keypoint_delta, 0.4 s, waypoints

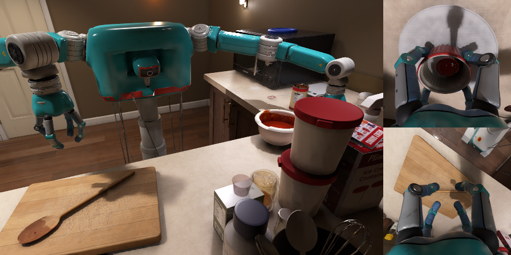R -328 287 480, 0 100 0, 100 0 7, 44, tips 0 -29 123, 29 0 123, 0 29 123, -29 0 123. L 520 424 766, 5 100 -7, -90 7 43, 80, tips 0 43 123, 48 0 123, 0 -50 123, -45 0 123. Camera 464, -1 48 87, 100 3 0

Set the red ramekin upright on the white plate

R500500500504500501495500500t500500501i501500500m500500500r500500500 L499502500514500493488502505t500478494i464499491m500536492r534499491
